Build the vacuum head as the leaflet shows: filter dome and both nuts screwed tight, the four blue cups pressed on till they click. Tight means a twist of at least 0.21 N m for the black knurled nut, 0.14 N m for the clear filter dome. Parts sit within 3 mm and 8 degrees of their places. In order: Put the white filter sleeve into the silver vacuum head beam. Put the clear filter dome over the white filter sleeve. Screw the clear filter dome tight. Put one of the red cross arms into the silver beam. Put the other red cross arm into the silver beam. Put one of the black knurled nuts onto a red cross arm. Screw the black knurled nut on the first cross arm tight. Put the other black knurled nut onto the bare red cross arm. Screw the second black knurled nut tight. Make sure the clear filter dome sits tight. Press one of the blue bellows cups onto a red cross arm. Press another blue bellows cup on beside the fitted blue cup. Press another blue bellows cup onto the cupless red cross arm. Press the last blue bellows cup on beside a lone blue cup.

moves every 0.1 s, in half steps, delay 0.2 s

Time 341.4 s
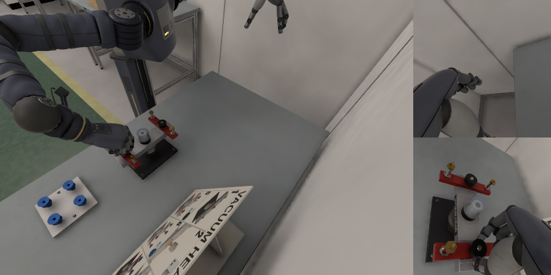C552 R443618329500600501596500529012t510527624i517564625m506545563r490542556l478541551e367557375 L553568429500600500403500523096t515512623i521394624m504394625r487393622l472396602e536540513

R500498500500520500500t512528490
R500498502500520500500
R498498504500520500500
R500498502500520500500
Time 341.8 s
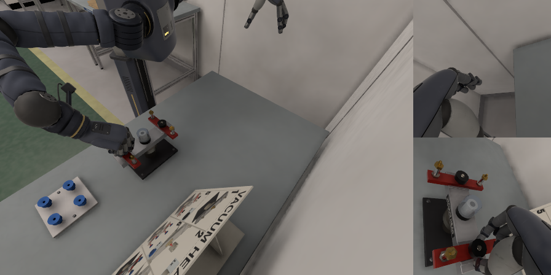C552 R443618328500600501599500514011t509528624i519563625m506545563r490543556l478541551e366555378 L553568428500600500403500523096t515512623i521394624m504394625r487393622l472396602e536540513

R500498500500516502500t513527490i500473488
hold
R500498502500502500500t515528490
R500498502
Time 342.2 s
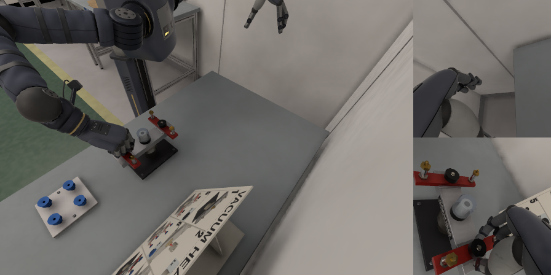C552 R443618328499600501600501502011t509528624i521563625m506545563r490543556l478541551e365553379 L553568429500600500403500523096t515512623i521394624m504394625r487393622l472396602e536540513

hold
Rt507515496i498484494
Rt499500500i500499500
Rt499499500i500501500
Rt500498500i501503500
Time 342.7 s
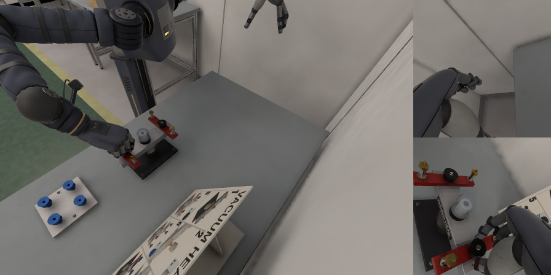C552 R443618328500600501600500502012t510527624i521563625m506545563r490543556l478541551e365553379 L553568429500600500403500523096t515512623i521394624m504394625r487393622l472396602e536540513

Rt501497500i501504500
Rt503495500i500506500m500499503r500499502l500499502
R500500500t504496500i496505500m500499507r500497503l501497503
Rt504498500m500498507r500498506l500498505
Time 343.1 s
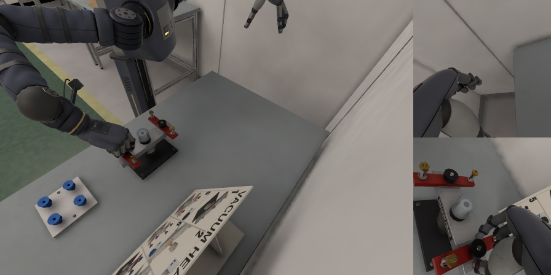C552 R443618329500600501600500502017t509524624i522567626m506545563r490543556l478541551e365553379 L553568429500600500403500523096t515512623i521394624m504394625r487393622l472396602e536540513

Ri495501500m500499507r500499504l500499503
Rt502501501i497501500m500500505l500500502
Rr500500502l501500502
hold
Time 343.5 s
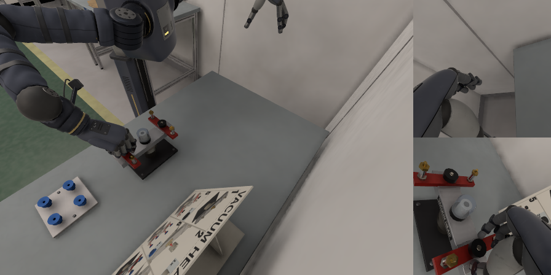C552 R443618329500600501600500502021t513521624i517571626m506543571r490541561l478539556e365553379 L553568429500600500403500523096t515512623i521394624m504394625r487393622l472396602e536540513

Rt501500500r500500502
Rm500500501r500500502l500500502
R500500500500486500500r500500502
R500500500500464500500r500500502
R500500500500448500500r500500502l500500501
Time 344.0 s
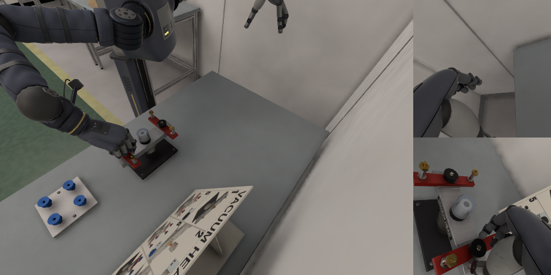C552 R443618329499600501600500503021t515521625i516572626m506543574r490541564l479539558e366554379 L553568429500600500403500523096t515512623i521394624m504394625r487393622l472396602e536540513

R500500500500442500500
R500500502500440500500
R500500502500440500500
R500500502500440502500
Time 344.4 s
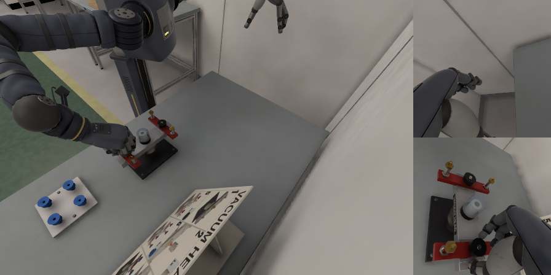C552 R443618329499600501591500541021t515521625i516572626m506543574r490541566l478539559e370560370 L553568429500600500403500523096t515512623i521394624m504394625r487393622l472396602e536540513

R502500500500440502500
R502500500502440500500
R500500502502442500500
R500500502500442502500
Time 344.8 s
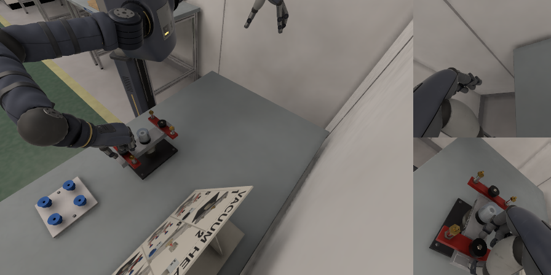C552 R443618329499600500563500578021t515521625i516572626m506543574r490541566l478539560e378562361 L553568429500600500403500523096t515512623i521394624m504394625r487393622l472396602e536540513

R500498502500440502500
R500498502500440500500
R500500500500440500500
R500502500500440502500
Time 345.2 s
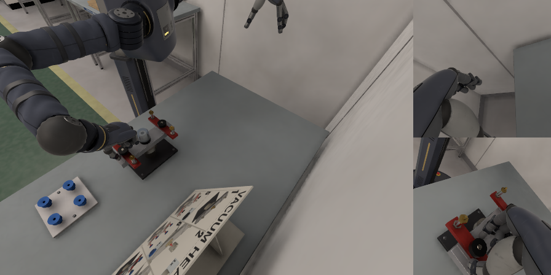C552 R443618329499600500522500597021t515521625i516572626m506543574r490541566l478539560e385563355 L553568429500600500403500523096t515512623i521394624m504394625r487393622l472396602e536540513

R500500500500442502500
R502500500500442500500
R502500500500440500500
R500500502500452500500
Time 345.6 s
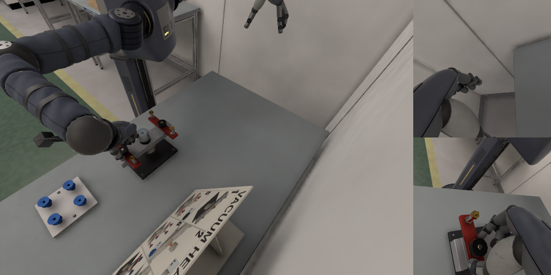C552 R443618329499600500477500597021t515521625i516572626m506543574r490541566l478539560e391564350 L553568429500600500403500523096t515512623i521394624m504394625r487393622l472396602e536540513

R500498502500476502500
hold
hold
R498500500
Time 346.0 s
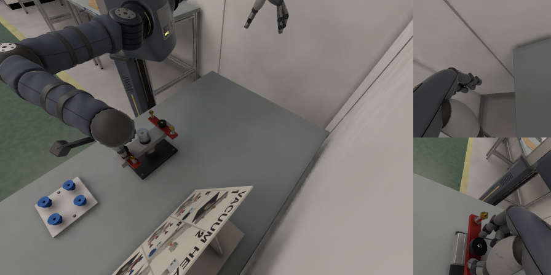C552 R443618329499600499451500587021t515521625i516572626m506543574r490541566l478539560e394563349 L553568429500600500403500523096t515512623i521394624m504394625r487393622l472396602e536540513

hold
hold
hold
Rt500506500i499494500
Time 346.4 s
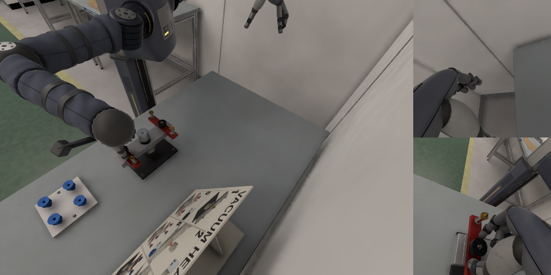C552 R443618329498600499451500587021t515521625i516572626m506543574r490541566l478539560e394563349 L553568429500600500403500523096t515512623i521394624m504394625r487393622l472396602e536540513

hold
Ri500494500
Rt500505500i500498500
Rt500505499i501493499r500500499
Rt501509497i502488497m500500497r500500497l501501498
Rt501513496i502484495
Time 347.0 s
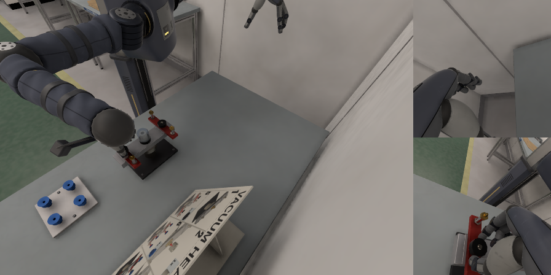C552 R443618329498600499451500587013t515527624i515567626m506543573r490541564l479539559e394563349 L553568429500600500403500523096t515512623i521394624m504394625r487393622l472396602e536540513

Rm500500497r500500497l501501497
Ri502486496m500500497r500500497
Rm500500497l500500498
Rt501511498i502488497m500500497r500500497l500500498
Rt501512497i502487496m500500497l500500498
Ri502486496m500500497r500500497l500501498
Rm500500497l500501498
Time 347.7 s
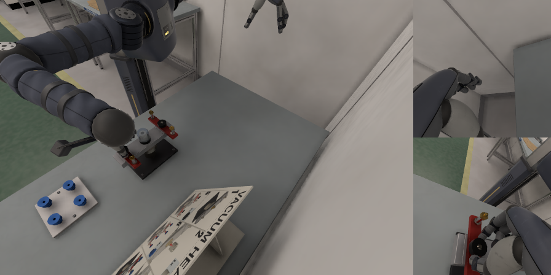C552 R443618329498600499451500587013t515527624i515567626m507543568r490541560l479540555e394563349 L553568429500600500403500523096t515512623i521394624m504394625r487393622l472396602e536540513

Rm500500497r500501497l500501498
hold
hold
R500500500500514500500m500501499r499501499l500501499
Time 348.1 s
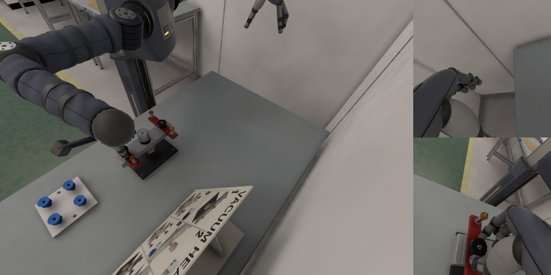C552 R443618329498600499451500587013t515527624i515567626m507543564r491541557l478541552e394563349 L553568429500600500403500523096t515512623i521394624m504394625r487393622l472396602e536540513

R500500500500542500500
R500500500500564498500
R500500502500572498500t503510497i501488497m500501499r500501499l500500499
R502498502500572500500t505511497
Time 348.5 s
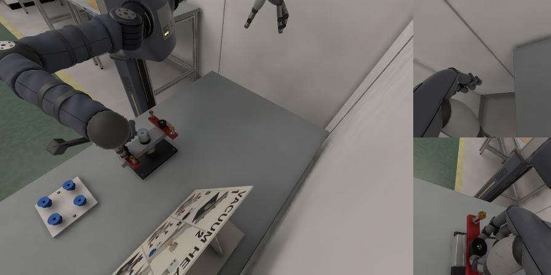C552 R443618329498600500471500596013t513527624i516566625m507544563r490542556l478542551e391562351 L553568429500600500403500523096t515512623i521394624m504394625r487393622l472396602e536540513

R502498500500572500500t507513497i501488497
R500500500498572500500i501489497
R500498500498572498500t509513497
R498498500500572498500t511512498
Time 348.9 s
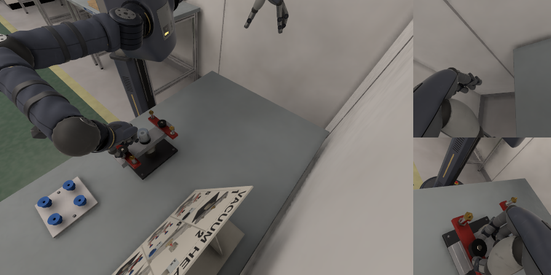C552 R443618329498600500525500597012t509528623i517565625m507545562r490543555l478542551e384560357 L553568429500600500403500523096t515512623i521394624m504394625r487393622l472396602e536540513

R498500502500474500500
hold
Rt511511497i501491497
R492500503500500502500
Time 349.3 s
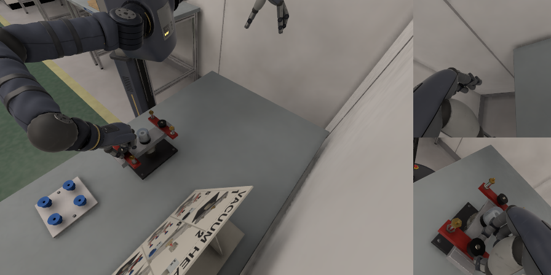C552 R444618329499600500535501594011t513528624i516562625m507545562r490543555l478542551e383560357 L553568429500600500403500523096t515512623i521394624m504394625r487393622l472396602e535540513

hold
R498498502500498500500t504506499i501495499
Rt501501500i500499500
Rt500498500i500501500
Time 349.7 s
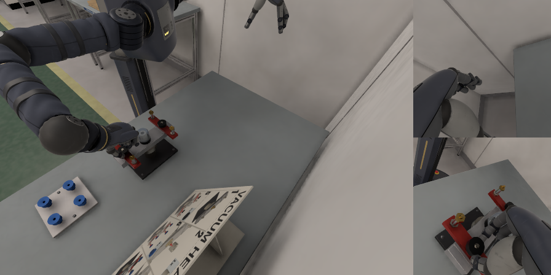C552 R444618329499600500535501594011t513529624i515563625m507545562r490543555l478542551e383560357 L554569429500600500403500523096t515512623i521394624m504394625r487393622l472396602e536540513

Rt500497500i500502500
Rt501496500i500503500
R498500502500500500500t501495500i500505500m500500502r500499502l500499501
Rt502496500i500505500m500499507r500499504l500498504
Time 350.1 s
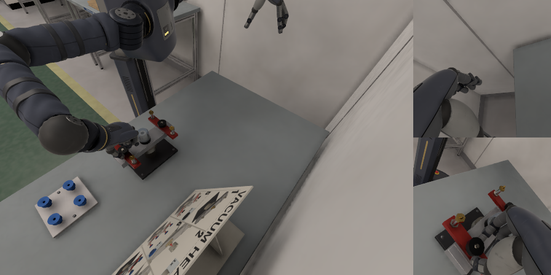C552 R444618329499600500534501594015t513526624i515566625m507545562r490543555l478542551e383560357 L553568429500600500403500523096t515512623i521394624m504394625r487393622l472396602e536540513

R502500500i500504500m500498507r500498507l501497504 L500500502
Rm500498508l501499505
Ri500501500m500500505
R498500502m500500504r500500502l500500502 L500500500
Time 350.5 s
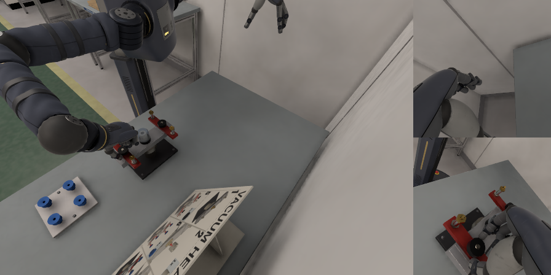C552 R444618329499600500535501594021t515522624i515571625m507543569r490541561l478539554e383560357 L553568429500600500403500523096t515512623i521394624m504394625r487393622l472396602e536540513

Rr500500502l500500502
Rr500500502
R500498500r500500502l501500502
Rr500500502
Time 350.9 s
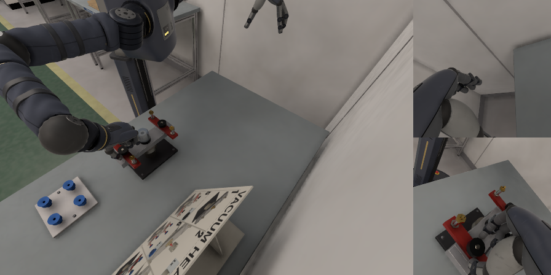C552 R444618329499600500534501594021t515521624i515572625m507543574r490541564l478539558e383560357 L553568429500600500403500523096t515512623i521394624m504394625r487393622l472396602e536540513

R500500500500490500500
R500500500500472500500l500500501
R498500500500458500500
R498500498500454500500
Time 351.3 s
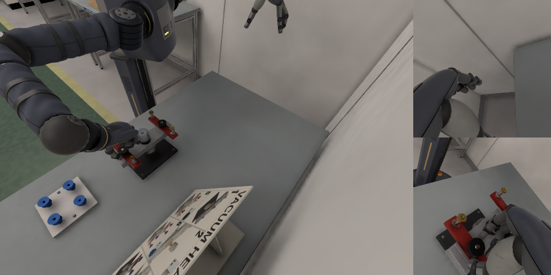C552 R444618329499600500525501597021t515521624i515572625m507543574r490540566l479539559e385560356 L553568429500600500403500523096t515512623i521394624m504394625r487393622l472396602e536540513

R500500498500454500500
R500500500500454500500
R498498500500454500500
R498498500500454502500
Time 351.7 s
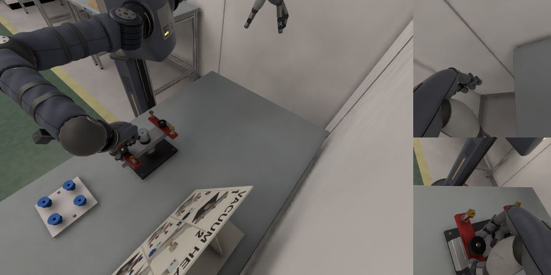C552 R444618329500600499490501599021t515521624i515572625m507543574r490541566l479539560e390561352 L553568429500600500403500523096t515512623i521394624m504394625r487393622l472396602e536540513

R500500500500454502500
R500500500500454500500
R498500502500454500500
R498500502500454500500
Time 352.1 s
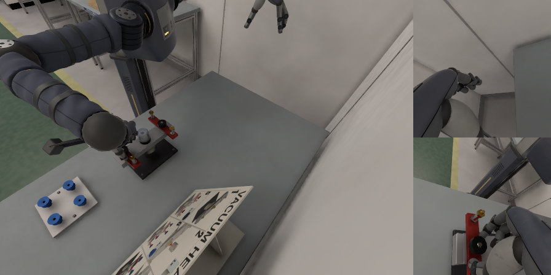C552 R443618328500600499456501590021t515521624i515572625m507543574r490541566l479539560e393562349 L553569429500600500403500523096t515512623i521394624m504394625r487393622l472396602e536540513

R500500500500464500500
R500500500500482502500
hold
hold
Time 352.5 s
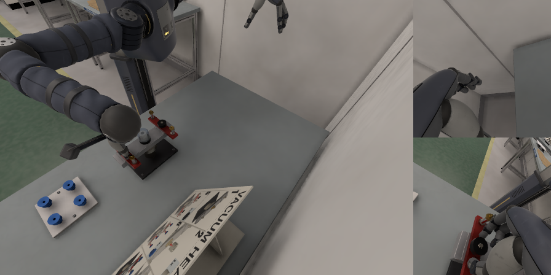C552 R443618329500600499435500576020t516522624i515572625m507543574r490541566l479539560e395560349 L553568429500600500403500523096t515512623i521394624m504394625r487393622l472396602e536540513

R502500502
Rt498499501
hold
hold
Rt499499500
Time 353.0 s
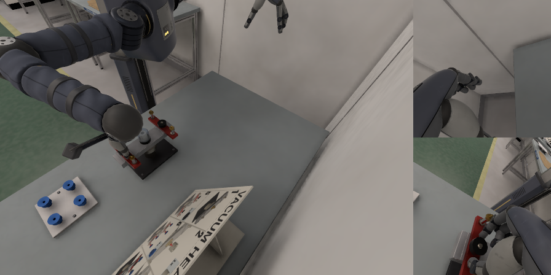C552 R443618329500600499435500576020t515522625i515572625m507543574r490541566l479539560e395560349 L553568429500600500403500523096t515512623i521394624m504394625r487393622l472396602e536540513

hold
Rt499498500
Rt500506500i500496500
hold
Ri500496500
Rt500506500i500501500
Rt500505500
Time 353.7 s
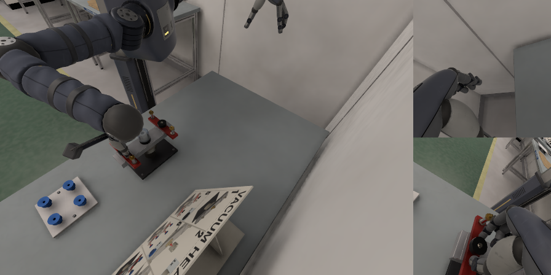C552 R443618329500600499435500576014t515527625i515570625m507543574r490541566l479539560e395560349 L553568429500600500403500523096t515512623i521394624m504394625r487393622l472396602e536540513

Rt500500499i500499500
Rt500504498i500494499r500500499l500500499
Rt501509497i501489498m500500497r500500497l500500497
Rt501513497i501486497l501500497
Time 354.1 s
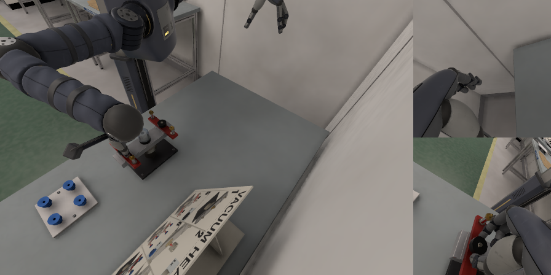C552 R443618329500600499435500576013t515529624i515570625m507543574r490541566l479539560e395560348 L553569429500600500403500523096t515512623i521394624m504394625r487393622l472396602e536540513

Rm500500497r500500497
Rm500500497r500500497l501501498
Ri502488497m500500497l501500498
Rm500500497r500500497l500500498
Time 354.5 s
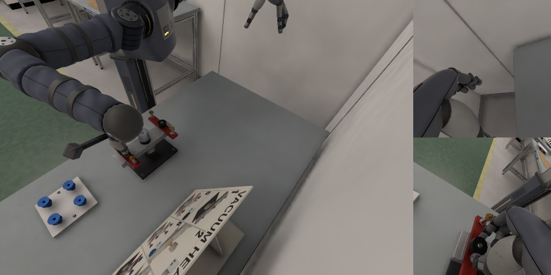C552 R443618329499600499435500576011t514530624i515569625m507543570r490540562l479540556e395560349 L553568429500600500403500523096t515512623i521394624m504394625r487393622l472396602e536540513

Rm500500497r500500497l500500498
hold
Rm500500497r500501497l500501498
hold
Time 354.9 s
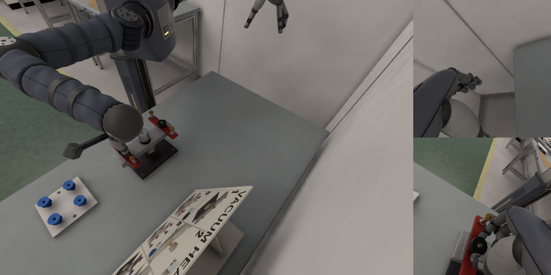C552 R443618329500600499435500576011t514530624i515569625m507543566r490541559l479540553e395560349 L553568429500600500403500523096t515512623i521394624m504394625r487393622l472396602e536540513

hold
Rm500501498r499501499l500501498
hold
hold
Rm500501499r500501499
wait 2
R500498500500504500500
R500498500500512500500
R500500500500518500500
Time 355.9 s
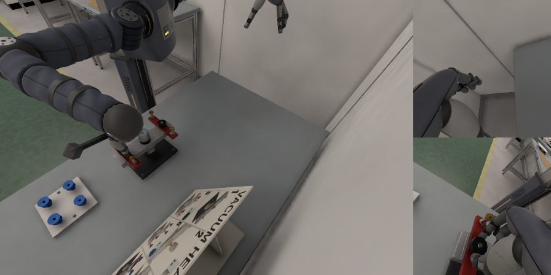C552 R443618329499600499435500576012t514530624i515569625m507545562r490543556l478542551e395560349 L553568429500600500403500523096t515512623i521394624m504394625r487393622l472396602e536540513

R500500500500522500500
R502500500500522498500
R502500500500522498500
R502498500500522500500t505512497
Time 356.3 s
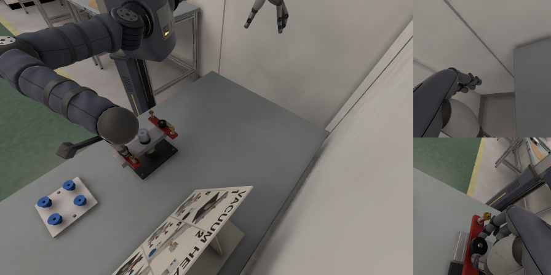C552 R443618329499600500446500584012t513530624i516569625m507545562r490543556l478542551e395559349 L553568429500600500403500523096t515512623i521394624m504394625r487393622l472396602e536540513

R500498500498522500500
R500500500498522500500
R498500500500522500500
R498498500500522500500
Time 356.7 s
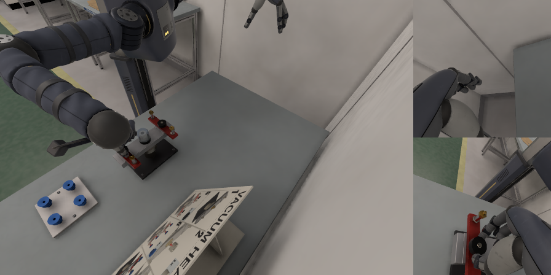C552 R443618329500600499460501592011t512531624i516568625m507545562r490543556l478542551e393559350 L553569429500600500403500523096t515512623i521394624m504394625r487393622l472396602e536540513

R498500500500522500500t507511496
R498500500500522500500
R498498502500522500500
R498498502500522500500
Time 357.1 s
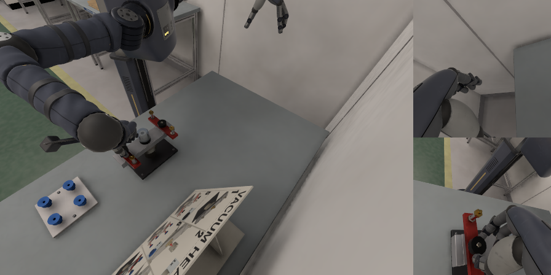C552 R443618329500600499476501597010t511531624i516567625m507545562r490543556l478542551e392558351 L553569429500600500403500523096t515512623i521394624m504394625r487393622l472396602e536540513

R498498500500522500500t508512498i500491498
R498498500500522500500t509512498
R496498500500522500500
R498500502500492500500t511512497
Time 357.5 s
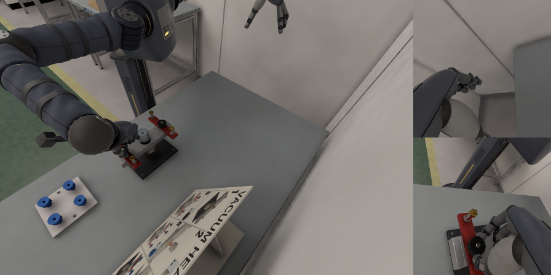C552 R444618329499600500492500600010t511531624i516567625m507545562r490543556l478542551e390557352 L554569429500600500403500523096t515512623i521394624m504394625r487393622l472396602e536540513

hold
hold
hold
hold
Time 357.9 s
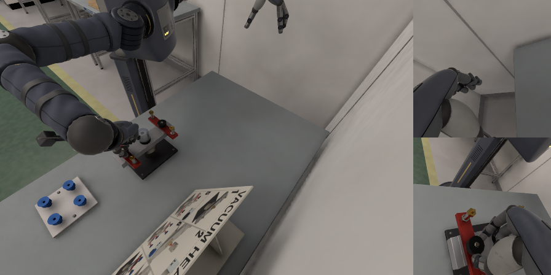C552 R444618329500600500490500600010t513531624i515566625m507545562r490543556l478542551e391558352 L554569429500600500403500523096t515512623i521394624m504394625r487393622l472396602e536540513

R498500500500500500500t505507498i501495499
Rt500501500i500499500
Rt500498500i500501500
Rt500497500i500503500
Rt501496500i500504500
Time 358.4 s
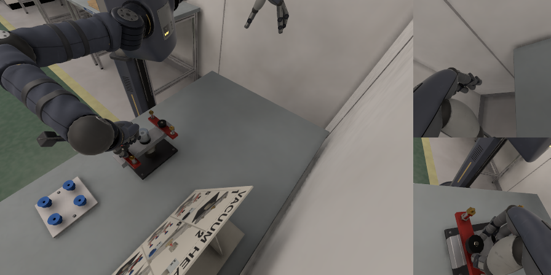C552 R445618329500600500490500600010t513531624i515567625m507545562r490543556l478542551e391558352 L554569429500600500403500523096t515512623i521394624m504394625r487393622l472396602e536540513

Rt501492500i500505500m500499502r500499502l500499501
Rt502492500m500499507r500499504l500499503
R500498502t501495500i500501500m500499509l501498506
R502498502t501499500m500499507r500499506
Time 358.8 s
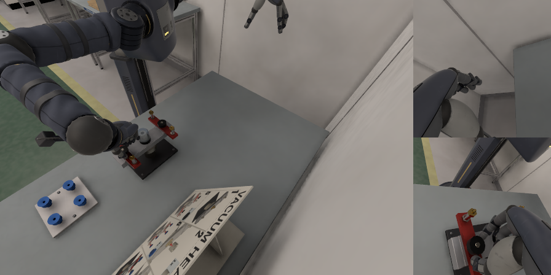C552 R444618329500600500490500600019t513524624i515572625m507544563r490542557l478541551e391558352 L553568429500600500403500523096t515512623i521394624m504394625r487393622l472396602e536540513

Rm499500505l500499502
Rt501501500m499500503r500499505l500500502
R498500500t501500500r500500502
Rr500500502l501499502
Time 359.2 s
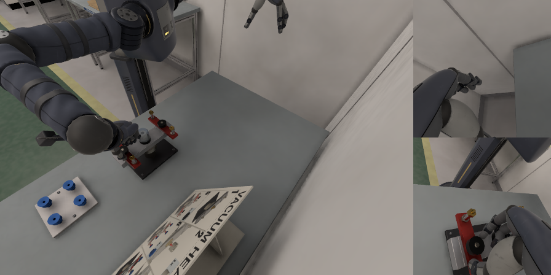C552 R444618329500600500490500600021t514521624i515572625m506543572r490541563l478539556e391558352 L553568429500600500403500523096t515512623i521394624m504394625r487393622l472396602e536540513

Rm500500501l500500502
R500500500500490500500l500500502
R500500498500468500500
R500500498500452500500
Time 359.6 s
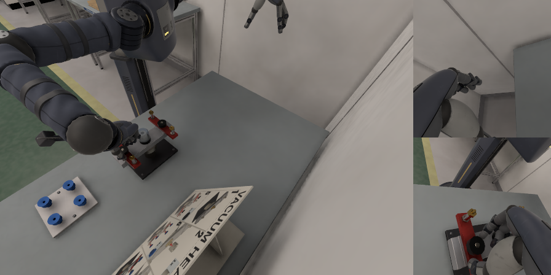C552 R444618329500600500489500599021t515521624i515572625m506543573r490540566l478539559e391558352 L553568429500600500403500523096t515512623i521394624m504394625r487393622l472396602e536540513

R500500498500446500500
R500500498500446500500
R498498498500446500500
R500500498500456500500
